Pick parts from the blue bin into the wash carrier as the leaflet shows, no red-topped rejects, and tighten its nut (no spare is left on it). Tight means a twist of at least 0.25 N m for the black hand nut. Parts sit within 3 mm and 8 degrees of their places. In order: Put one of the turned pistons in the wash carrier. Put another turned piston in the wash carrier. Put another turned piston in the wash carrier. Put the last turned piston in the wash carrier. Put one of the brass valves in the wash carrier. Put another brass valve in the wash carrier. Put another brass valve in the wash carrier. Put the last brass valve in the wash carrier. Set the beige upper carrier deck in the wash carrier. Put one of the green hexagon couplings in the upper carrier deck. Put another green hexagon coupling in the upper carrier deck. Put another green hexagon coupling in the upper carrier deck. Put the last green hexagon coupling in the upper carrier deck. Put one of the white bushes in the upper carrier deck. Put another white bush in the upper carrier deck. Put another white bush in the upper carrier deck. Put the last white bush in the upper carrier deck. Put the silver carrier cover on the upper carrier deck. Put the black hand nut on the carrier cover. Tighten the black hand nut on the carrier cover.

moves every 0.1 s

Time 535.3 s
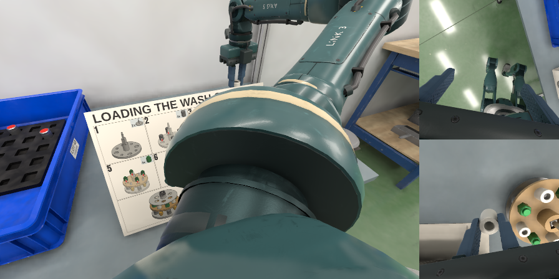C542 R523572400500600499585500552028e563508336 L407520201500600500530500595110e439485137 E428542

hold
hold
R509501502500502500500
R521502505500504500500
R537504509500506500500
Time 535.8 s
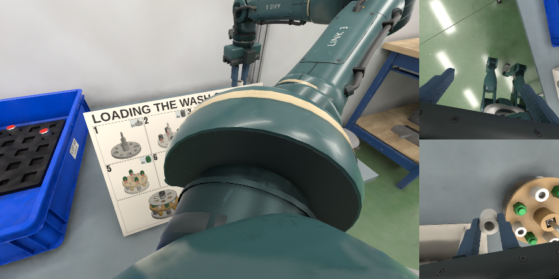C542 R528573401500600499587500550028e564508336 L407520201500600500530500595110e439485137 E428542

R550505512500509500500
R559506514501511500500
R563507515501511499500
R564507515500511499500
R562507514500511499500
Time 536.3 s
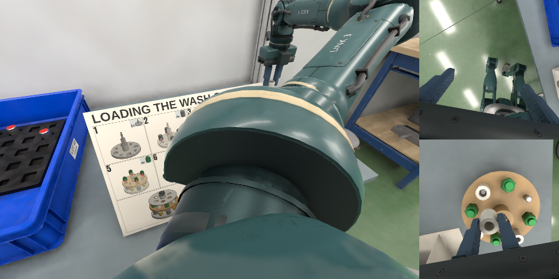C542 R559576408499600499595501532028e567512334 L407520201500600501530500595110e439485137 E428542

R553510512501510499500e501519509
R541513510501508499500
R524517506500504499500
R511518503500502499500
R503512501
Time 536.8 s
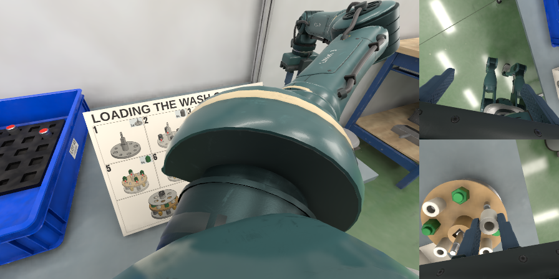C542 R578584412500600500598500521028e567520338 L407519201500600500530500595110e439485137 E428542

hold
hold
R500500500
hold
R498500502500500501500
R497500504499500502500
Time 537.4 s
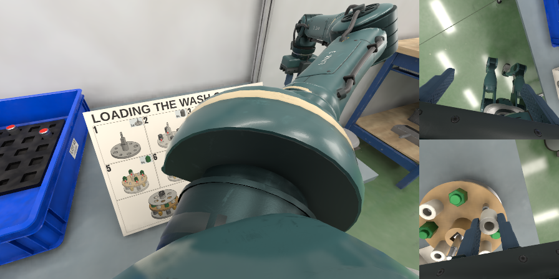C542 R578585413500600500598500520028e567521339 L407519201500600500530500595110e439485137 E428542

R497502505
R497505505
R498507502
R500508500
R500508500
